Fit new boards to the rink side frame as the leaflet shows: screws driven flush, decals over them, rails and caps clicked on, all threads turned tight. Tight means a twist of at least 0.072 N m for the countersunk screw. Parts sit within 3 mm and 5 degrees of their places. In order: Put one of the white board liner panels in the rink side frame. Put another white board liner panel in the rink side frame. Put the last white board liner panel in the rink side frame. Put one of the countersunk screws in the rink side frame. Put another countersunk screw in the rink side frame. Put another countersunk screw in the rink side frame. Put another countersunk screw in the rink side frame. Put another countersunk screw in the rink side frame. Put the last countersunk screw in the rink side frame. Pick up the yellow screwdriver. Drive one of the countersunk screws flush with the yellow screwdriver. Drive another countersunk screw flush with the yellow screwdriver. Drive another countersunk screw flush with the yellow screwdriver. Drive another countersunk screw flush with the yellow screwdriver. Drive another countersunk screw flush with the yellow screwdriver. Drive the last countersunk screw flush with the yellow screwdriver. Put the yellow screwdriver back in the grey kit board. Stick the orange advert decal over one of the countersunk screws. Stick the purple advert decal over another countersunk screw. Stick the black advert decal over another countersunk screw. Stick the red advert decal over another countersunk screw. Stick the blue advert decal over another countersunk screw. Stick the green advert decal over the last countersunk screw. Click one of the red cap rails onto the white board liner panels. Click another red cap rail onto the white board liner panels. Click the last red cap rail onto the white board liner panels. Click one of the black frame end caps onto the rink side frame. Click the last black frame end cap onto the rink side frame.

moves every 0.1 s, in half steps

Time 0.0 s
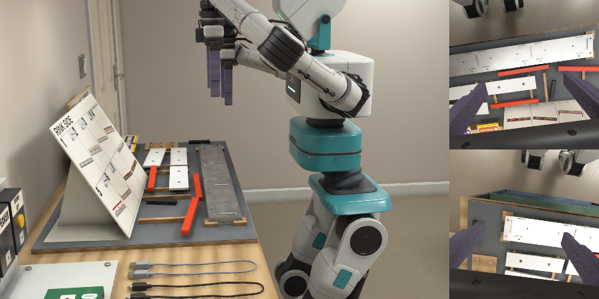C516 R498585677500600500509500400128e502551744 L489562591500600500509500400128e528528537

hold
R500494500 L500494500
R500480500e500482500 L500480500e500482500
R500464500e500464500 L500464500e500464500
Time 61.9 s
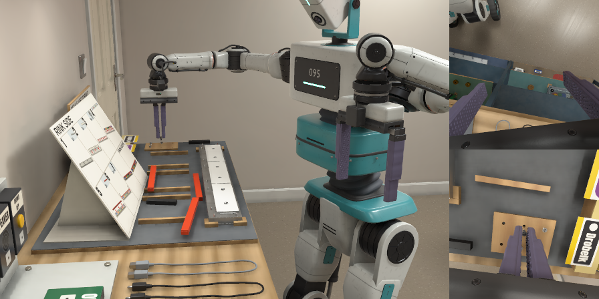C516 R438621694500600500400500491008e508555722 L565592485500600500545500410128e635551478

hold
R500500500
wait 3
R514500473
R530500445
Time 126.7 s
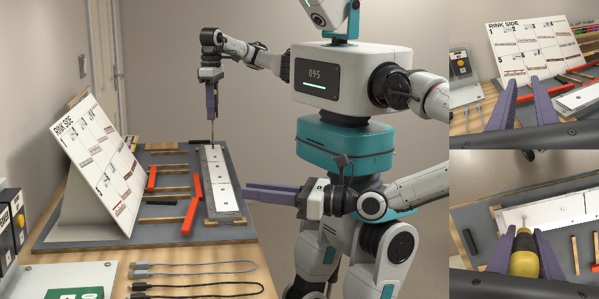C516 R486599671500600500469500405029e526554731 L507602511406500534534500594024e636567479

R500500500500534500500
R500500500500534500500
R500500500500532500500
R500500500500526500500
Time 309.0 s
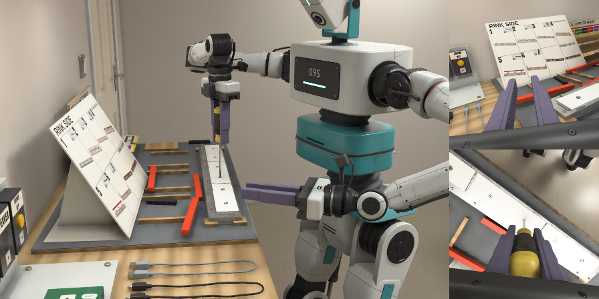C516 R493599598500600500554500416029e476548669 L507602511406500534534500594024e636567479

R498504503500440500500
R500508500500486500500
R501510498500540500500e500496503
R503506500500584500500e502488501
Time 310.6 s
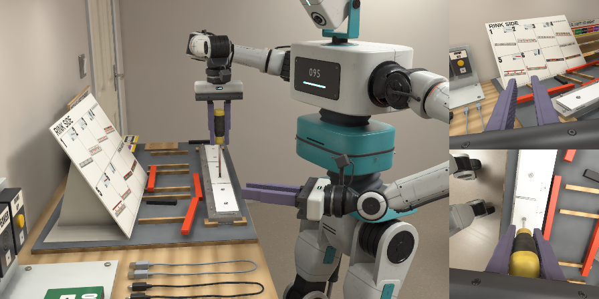C516 R492600596500600500400500491029e477538670 L507602511406500534534500594024e636567479

R496506502500608500500
R496506502500608500500
R496506502500608500500e505484504
R498506503500608500500
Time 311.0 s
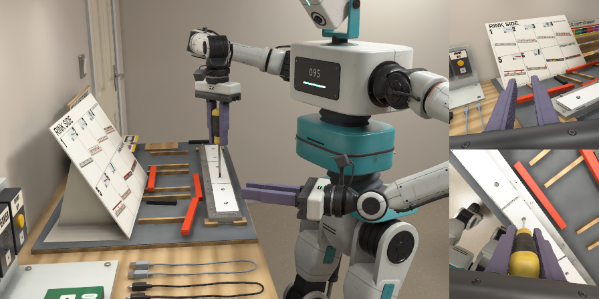C516 R492600597500600500431500572029e478535671 L507602511406500534534500594024e636567479

R498506503500610500500
R499506504502610501500
R499506504502608501500
R499506504500608500500e506482505
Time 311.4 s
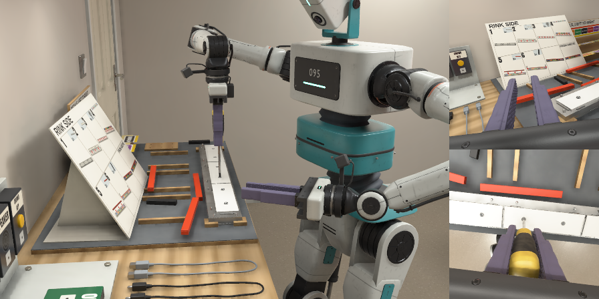C516 R491600597500600500505500600029e479533671 L507602511406500534534500594024e636567479

R501506506500608500500
R502506504500600500500
R500506503502564501500
hold
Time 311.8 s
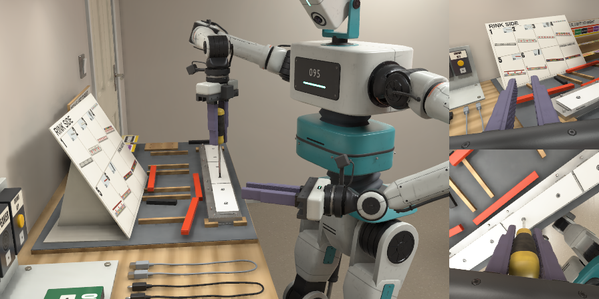C516 R492600598500600500563500578029e480530672 L507602511406500534534500594024e636567479

hold
R499506502500502500500
hold
R499504502502498501500
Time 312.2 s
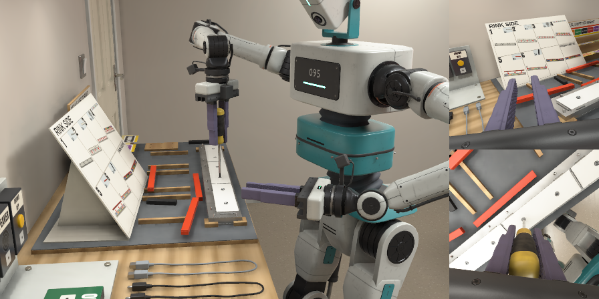C516 R492600598500600500567500574029e480530673 L507602511406500534534500594024e636567479

R500498500502490501500
R500492500502474501500
R498492499500442500500
R498496496500412500500
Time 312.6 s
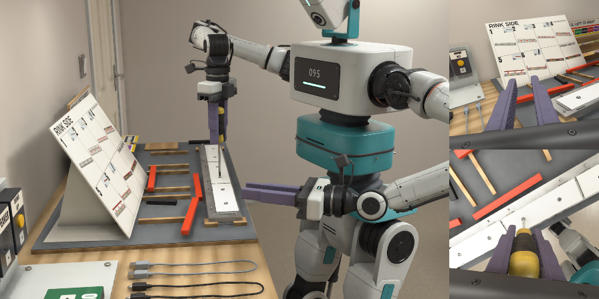C516 R491599598500600500548500588029e480530672 L507602511406500534534500594024e636567479

R498500496500400500500
R501500496500396500500e495512496
R500500497500396500500
R501500496500396500500
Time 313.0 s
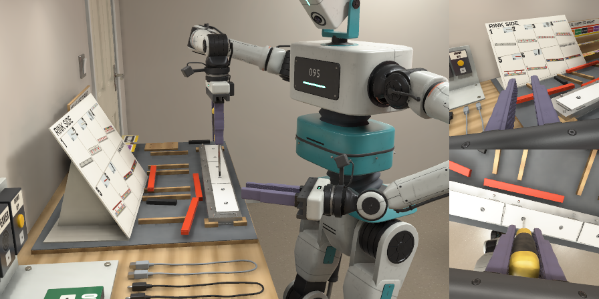C516 R491599597500600500482500598029e478533671 L507602511406500534534500594024e636567479

R502500497500396500500e497510498
R502500497500396500500
R502498497500396500500
R504500498500396500500
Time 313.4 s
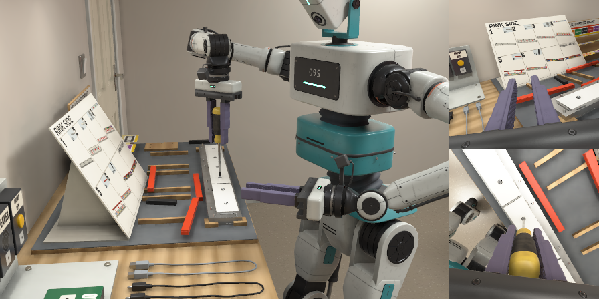C516 R492599596500600500413500549029e477536670 L507602511406500534534500594024e636567479

R503500500500396500500
R504500501500396500500e498508499
R504500501500396500500
R504500501500396500500
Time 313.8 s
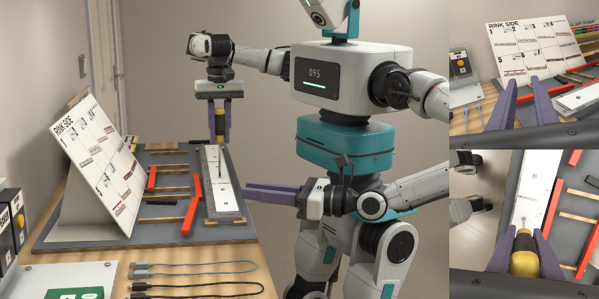C516 R493599596500600500404499473029e477539670 L507602511406500534534500594024e636567479

R503500502501396498500
R503500502501396498500
R503500502500396500500e498510499
R502500504500394500500
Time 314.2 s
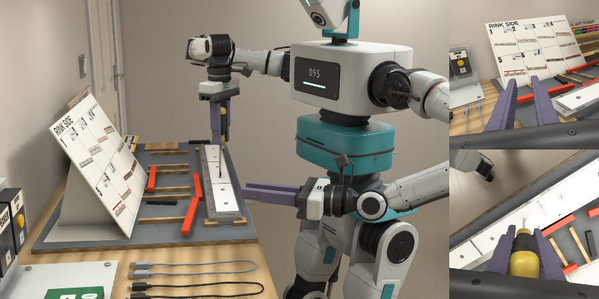C516 R493599597500600500442500418029e476542669 L507602511406500534534500594024e636567479

R500498503500394500500
R499500504500396500500e499508504
R499500504500396500500
R499500504500396500500
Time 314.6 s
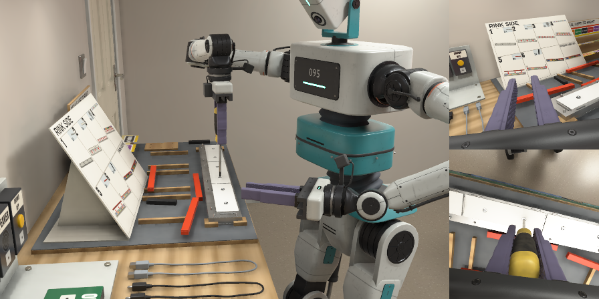C516 R493599598500600500527499404029e476544670 L507602511406500534534500594024e636567479

R498500503502396501500
R498500503502404501500
R499504502500440500500
R500510500500486500500
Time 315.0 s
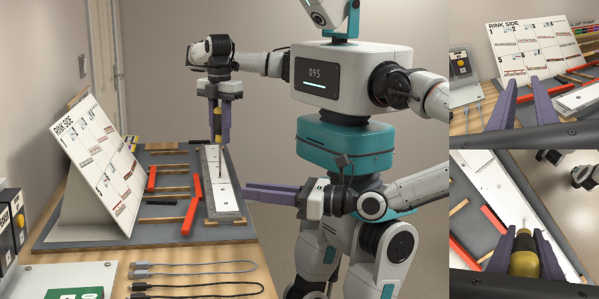C516 R493599598500600500578500438029e476547670 L507602511406500534534500594024e636567479

R501508498500540500500e500494503
R503506500500584500500e502488501
R502506497500604500500
R502506497500608500500
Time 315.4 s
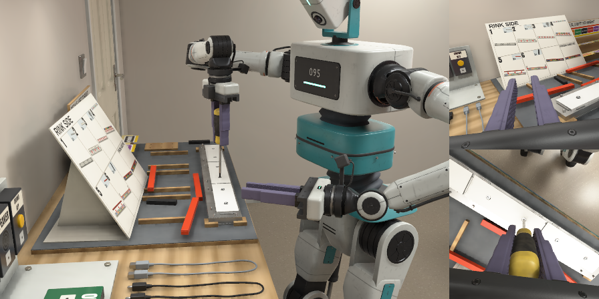C516 R493600598500600500541500409029e476545670 L507602511406500534534500594024e636567479

R501506496501608498500
R500506497500608500500e502486501
R500506497500608500500
R500506497498608499500
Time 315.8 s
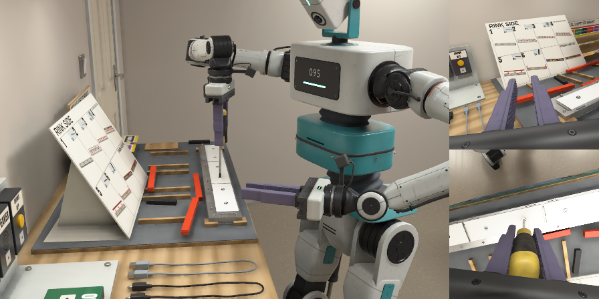C516 R493600597500600500462500407029e476543669 L507602511406500534534500594024e636567479

R497506498498608499500
R497506498500608500500
R497506498500608500500e502486504
R496506499500608500500
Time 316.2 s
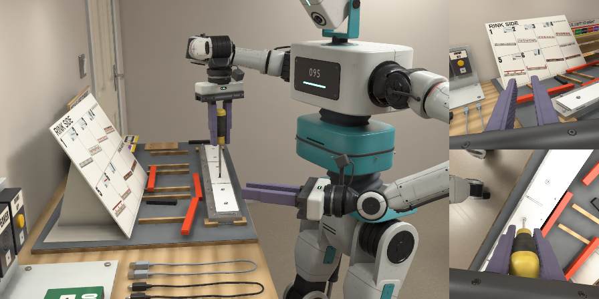C516 R493600596500600500407500463029e476541669 L507602511406500534534500594024e636567479

R496506499500608500500
R494506501500606500500
R496506502500606500500
R496506502500608500500e504486505
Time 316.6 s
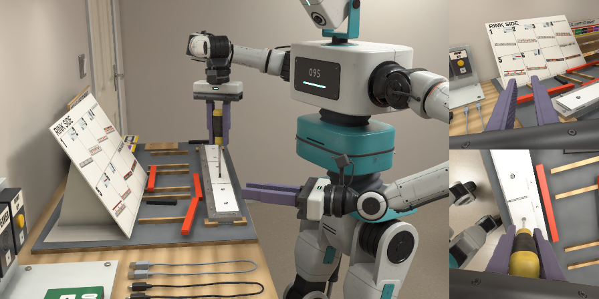C516 R492600596500600500408500540029e477539670 L507602511406500534534500594024e636567479

R496506502500608500500
R498506503500608500500
R498506503500608500500
R499506504500608500500e505484506
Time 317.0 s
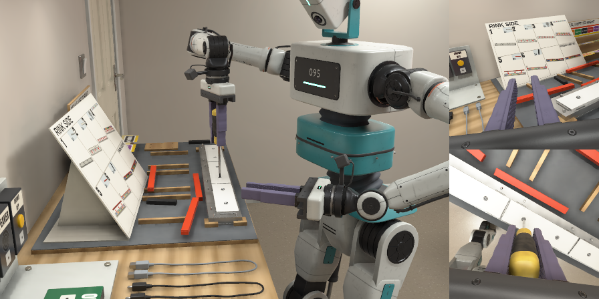C516 R491600597500600500465500594029e478536671 L507602511406500534534500594024e636567479

R499506504500608500500
R499506504500608500500
R501506506502608501500
R502506504502600501500
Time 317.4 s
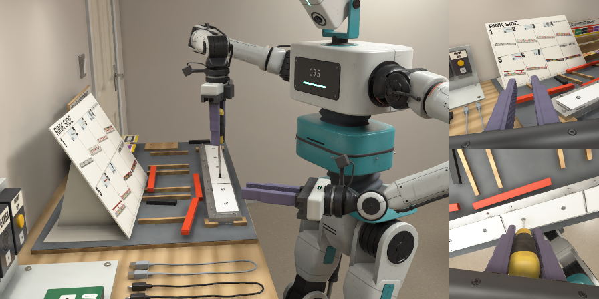C516 R491600598500600500534500594029e479533672 L507602511406500534534500594024e636567479

R500506503502564501500
hold
hold
hold
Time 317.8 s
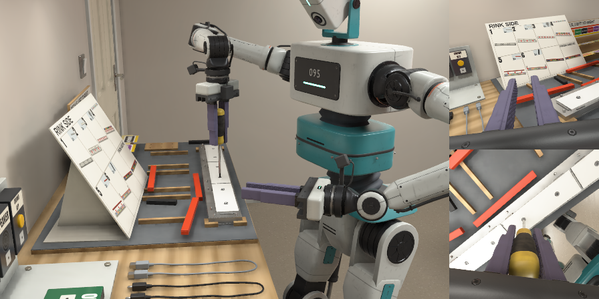C516 R492600598500600500567500575029e479532672 L507602511406500534534500594024e636567479

R499498502500490500500
R499492502500474500500
R498492499502442501500e500498497
R498496496502412501500e498502493
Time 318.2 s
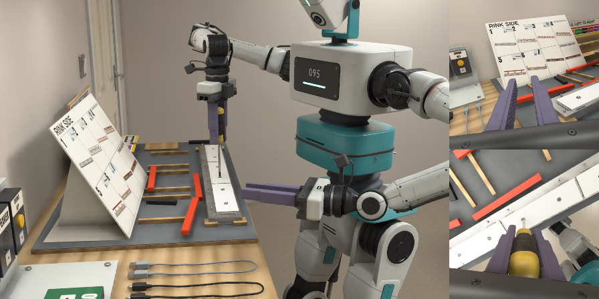C516 R491599598500600500548500588029e479532672 L507602511406500534534500594024e636567479

R499498494500398500500
R501500496500396500500
R500500497500396500500
R501500496500396500500
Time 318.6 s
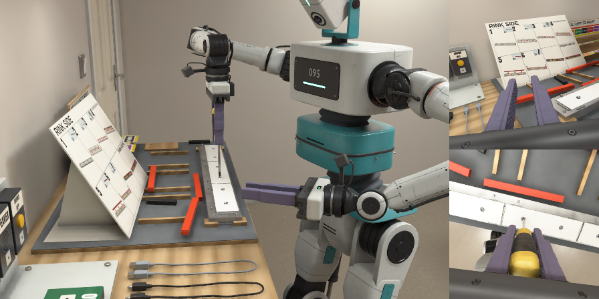C516 R491599597500600500473500596029e478535671 L507602511406500534534500594024e636567479

R502500497500396500500
R502500497500396500500e497510498
R502500497500396500500
R504500498500396500500
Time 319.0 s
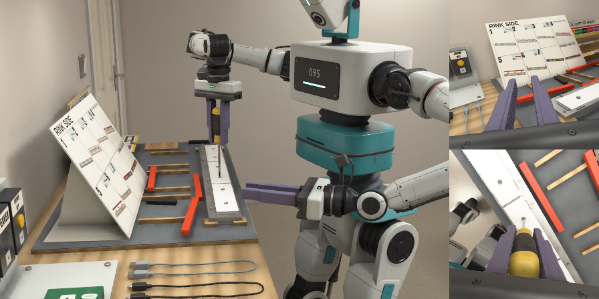C516 R492599596499600500413500549029e477538670 L507602511406500534534500594024e636567479

R506500499500396500500
R503500500500396500500e498508499
R503500500501396498500
R503500502501396498500
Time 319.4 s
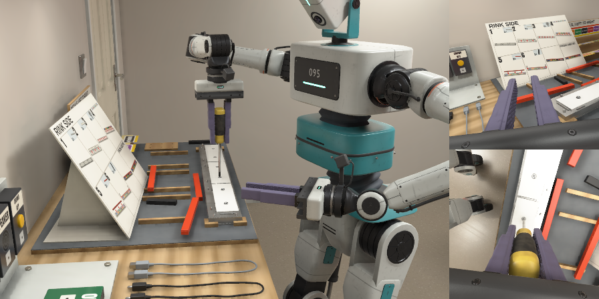C516 R492599596500600500402500483029e477540669 L507602511406500534534500594024e636567479

R503500502500396500500
R503500502500396500500
R503500502500396500500e500506497
R503500502500394500500
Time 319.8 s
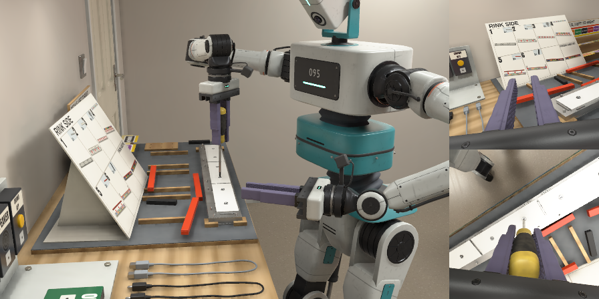C516 R493599597500600500451500413029e476543669 L507602511406500534534500594024e636567479

R502500504500394500500
R501500506500396500500
R498500506500396500500
R498500503500396500500e500506500
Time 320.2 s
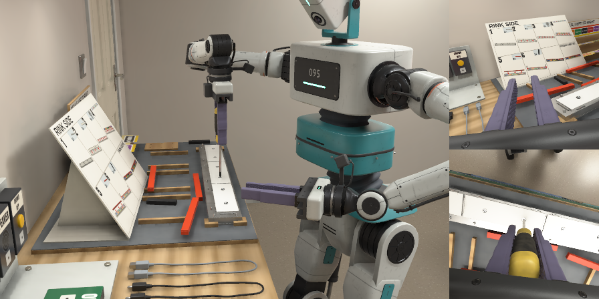C516 R493599598500600500518500402029e476546670 L507602511406500534534500594024e636567479

R498500503502396501500
R498500503502404501500
R499504502500440500500
R500508500500486500500
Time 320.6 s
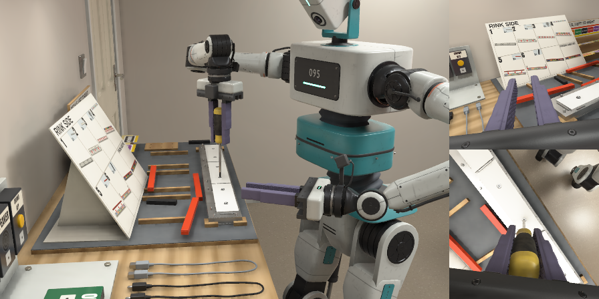C516 R493600598500600500580500440029e476548670 L507602511406500534534500594024e636567479

R501508498500540500500
R503506500500584500500
R502506497500604500500e501486498
R502506497501608498500
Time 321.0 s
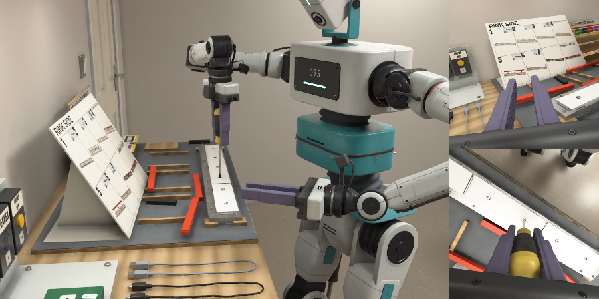C516 R493600598500600500541500409029e476546670 L507602511406500534534500594024e636567479

R501506496501608498500
R500506497500608500500
R500506497500608500500
R500506497500608500500
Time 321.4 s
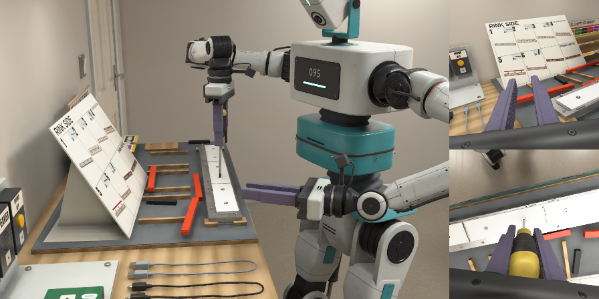C516 R493600597500600500472500404029e476544669 L507602511406500534534500594024e636567479

R497506498500608500500e502488501
R497506498498608499500
R496506499500608500500
R496506499500608500500
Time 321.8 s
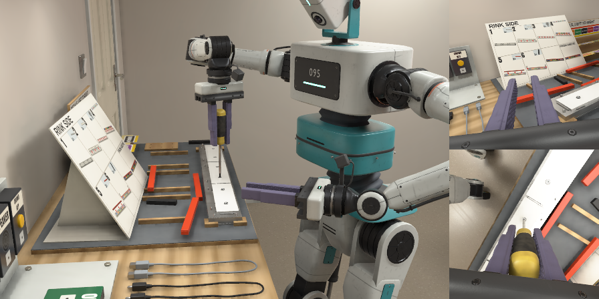C516 R493600596500600500407500462029e476542669 L507602511406500534534500594024e636567479

R496506499500608500500e502486507
R494506501500608500500
R496506502500608500500
R496506502500608500500
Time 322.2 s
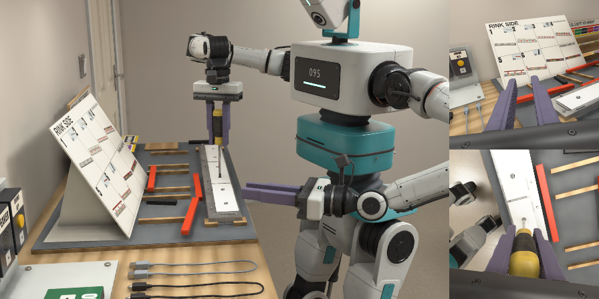C516 R492600596500600500408500540029e477539670 L507602511406500534534500594024e636567479

R496506502500608500500
R498506503500610500500e505484504
R498506503502610501500
R499506504502608501500
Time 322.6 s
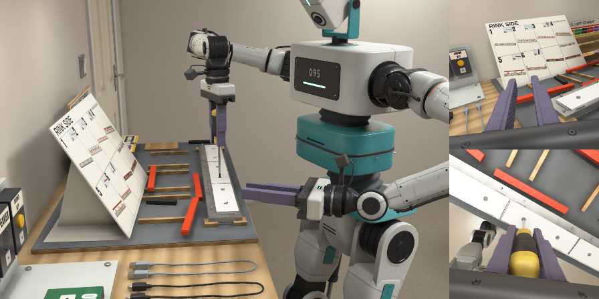C516 R491600597500600500466500594029e478537671 L507602511406500534534500594024e636567479

R499506504500608500500
R499506504500608500500
R501506506500608500500
R502506504500600500500e506482502
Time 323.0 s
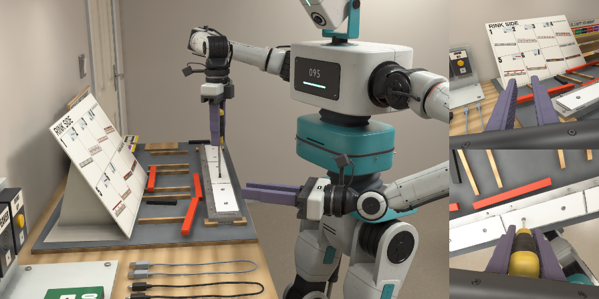C516 R491600598500600500543500590029e478535672 L507602511406500534534500594024e636567479

R500506503502564501500
R499506502503526500500
hold
R499506502500504500500
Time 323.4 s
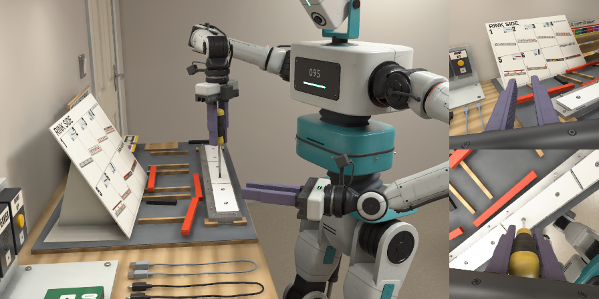C516 R491600598500600500566500575029e479532672 L507602511406500534534500594024e636567479

hold
hold
R501490498502496501500
R501476496502488501500
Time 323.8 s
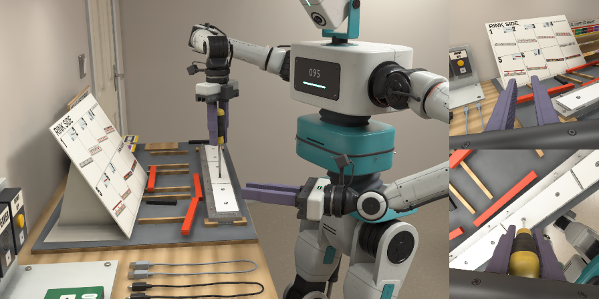C516 R492600598500600500566500575029e479532672 L507602511406500534534500594024e636567479

R501474488500472500500
R503488482500456500500
R502494477500442500500
R503496472500432500500
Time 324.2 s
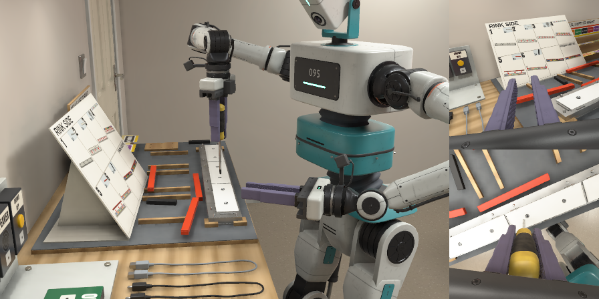C516 R492596594500600500539500592029e478532668 L507602511406500534534500594024e636567479

R504496471500428500500
R502494470500426500500
R502494470500426500500
R504496471500426500500
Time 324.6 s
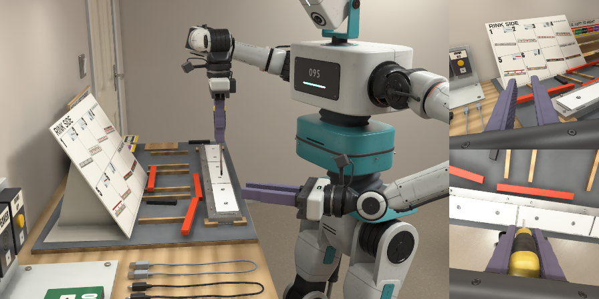C516 R493595589500600500491500600029e477534661 L507602511406500534534500594024e636567479

R504496471500426500500
R502494470498426499500
R502494470498426499500e500500473
R502494470499424502500
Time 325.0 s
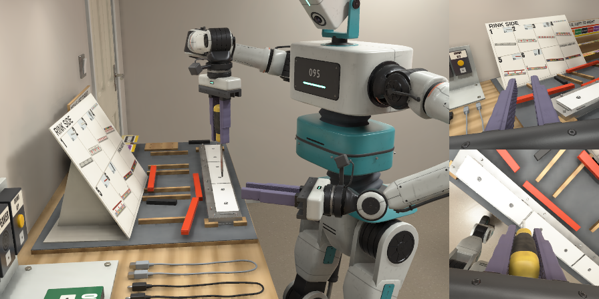C516 R493594581501600500434500575029e477535654 L507602511406500534534500594024e636567479

R504496471499424502500
R503496472500426500500
R503496472500430500500
R504494474500434500500
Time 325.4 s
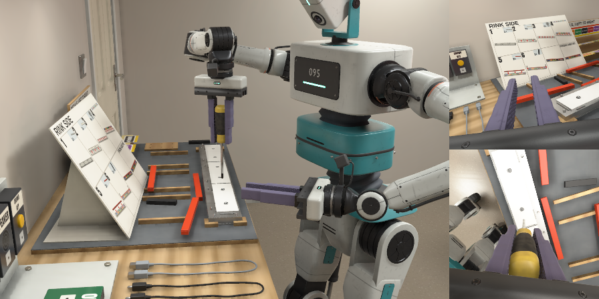C516 R494593576500600500406500535029e477536648 L507602511406500534534500594024e636567479

R504496478500444500500
R500498483500456500500
R501498488498470499500
R500498493498482499500
